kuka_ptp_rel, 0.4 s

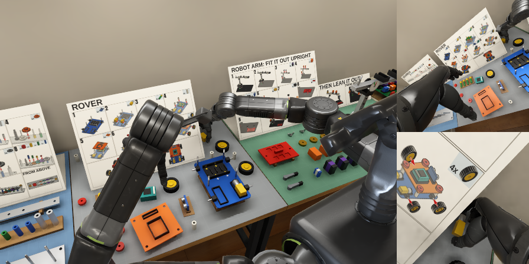R joints 100 8 -95 56 68 -56 53, 706 4 18, -1 10 -99, 100 9 0, 50, tips 15 2 124, 15 91 125, 6 44 74, -10 40 66, -21 39 60. L joints 101 65 -37 120 87 -115 48, 397 312 278, 0 0 -100, -100 0 0, 96, tips 15 12 123, 21 -106 124, 4 -106 125, -13 -107 122, -28 -104 102. Torso joints 182. Base. Camera -50 439 758, 67 -37 -64, -48 -88 0

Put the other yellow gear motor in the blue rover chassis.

R: GRIP(36.7)
R: SET_thumb({thumb_x 0.0, thumb_y 9.9, thumb_z 0.0})
R: SET_index({index_x 0.0, index_y -10.6, index_z 0.0})
